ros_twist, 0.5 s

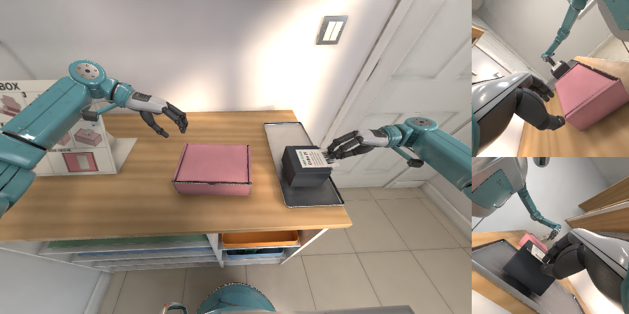R 491 -328 88, 1 67 -74, 1 74 67, 2, tips 15 36 124, 21 52 124, 4 55 125. L 564 174 143, -1 -34 -94, 4 94 -34, 47, tips 15 -16 125, 21 -78 125, 4 -78 125. Base. Camera 166 -4 452, 67 -3 -74, -4 -100 0

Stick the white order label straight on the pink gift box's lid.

right_twist: {linear: {x: -0.001, y: 0.002, z: 0.002}, angular: {x: 0.00, y: 0.00, z: 0.00}}
right_gripper: {position: 0.000}
right_thumb: {thumb_x: 0.001, thumb_y: 0.008, thumb_z: -0.002}
right_index: {index_x: -0.001, index_y: -0.006, index_z: -0.002}
right_middle: {middle_x: 0.000, middle_y: -0.002, middle_z: 0.000}
left_twist: {linear: {x: 0.000, y: 0.000, z: 0.000}, angular: {x: 0.00, y: 0.00, z: 0.00}}
left_gripper: {position: 0.047}
left_thumb: {thumb_x: 0.000, thumb_y: 0.000, thumb_z: 0.000}
left_index: {index_x: 0.000, index_y: 0.000, index_z: 0.000}
left_middle: {middle_x: 0.000, middle_y: 0.000, middle_z: 0.000}
cmd_vel: {linear: {x: 0.000, y: 0.000}, angular: {z: 0.000}}
